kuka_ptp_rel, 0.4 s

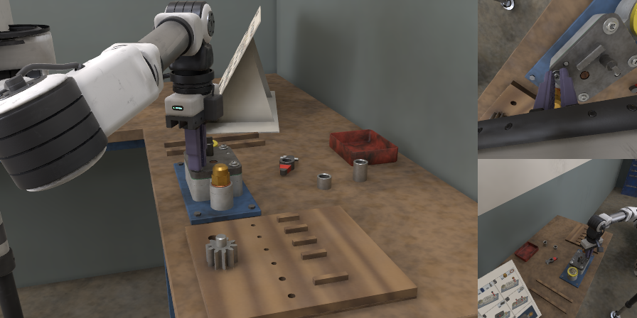R joints 81 95 -70 144 -70 97 -82, 509 -40 79, -1 0 -100, 56 83 0, 10. Torso joints 480. Base. Camera 400 -822 383, 21 91 -36, 97 -24 -3

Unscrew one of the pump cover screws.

PTP_REL {A1 0.06, A2 0.07, A3 0.09, A4 -0.14, A5 0.32, A6 0.02, A7 -45.31}
GRIP(0.1)
SET_torso({t1 -1.1})
